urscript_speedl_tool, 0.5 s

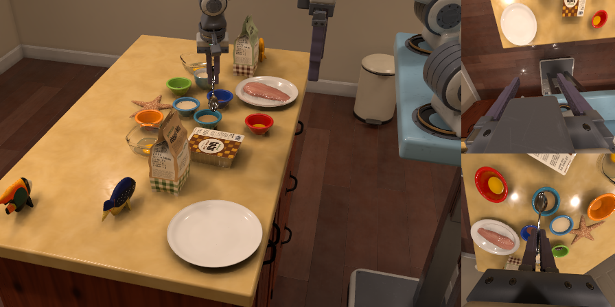R -40 647 1248, 0 98 19, -100 0 -3, 6. L 155 392 824, 0 100 0, 23 0 97, 80. Camera 776, 1 58 81, 100 -1 0

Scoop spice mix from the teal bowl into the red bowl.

speedl(in_tool([-0.026, 0.008, 0.018, 0.03, -0.05, 0.07]), a=5) # right
rq_move(255) # right
speedl(in_tool([0.000, 0.000, 0.000, 0.00, 0.00, 0.00]), a=5) # left
rq_move(0) # left
